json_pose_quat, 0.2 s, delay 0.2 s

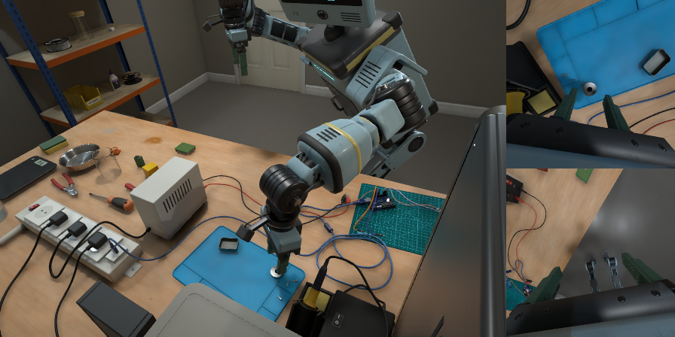R 498 25 301, 0 0 -100, 0 -100 0, 110. L 578 616 62, 12 1 -99, 7 -100 0, 48. Camera 677 1013 649, -14 -77 -62, -96 25 -10
{"right": {"position": [0.498, 0.025, 0.301], "rotation": [0.000, -1.000, 0.000, 0.000], "gripper": 0.110}, "left": {"position": [0.578, 0.616, 0.062], "rotation": [0.002, -0.998, -0.034, -0.060], "gripper": 0.048}}

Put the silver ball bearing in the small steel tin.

{"left": {"position": [0.580, 0.616, 0.042], "gripper": 0.045}}
